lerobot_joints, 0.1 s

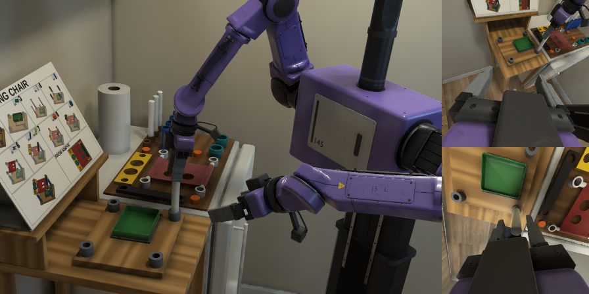R joints 158 -10 -14 133 41 -27 -14, 400 -313 1023, 13 -4 -99, -33 -94 0, 46. L joints 118 57 60 120 -39 -33 -31, 474 46 1139, 20 -79 -57, -97 -24 0, 94. Torso joints 835. Base. Camera 1059 784 1735, -53 -72 -44, -82 56 7
{"right_j1.pos": 157.6, "right_j2.pos": -9.6, "right_j3.pos": -14.1, "right_j4.pos": 132.5, "right_j5.pos": 40.8, "right_j6.pos": -26.5, "right_j7.pos": -13.9, "right_grip.pos": 49, "left_j1.pos": 118.4, "left_j2.pos": 56.9, "left_j3.pos": 60.5, "left_j4.pos": 120.1, "left_j5.pos": -38.9, "left_j6.pos": -32.9, "left_j7.pos": -30.9, "left_grip.pos": 100, "t1.pos": 834.5, "forward.pos": 0.0, "left.pos": 0.0, "turn_left.pos": 0.0}

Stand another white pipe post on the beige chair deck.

{"right_j1.pos": 162.3, "right_j2.pos": -11.3, "right_j3.pos": -17.4, "right_j4.pos": 132.6, "right_j5.pos": 40.0, "right_j6.pos": -33.4, "right_j7.pos": -11.1, "right_grip.pos": 49, "left_j1.pos": 118.5, "left_j2.pos": 56.9, "left_j3.pos": 60.4, "left_j4.pos": 120.2, "left_j5.pos": -38.9, "left_j6.pos": -32.8, "left_j7.pos": -30.8, "left_grip.pos": 100, "t1.pos": 834.5, "forward.pos": 0.0, "left.pos": 0.0, "turn_left.pos": 0.0}
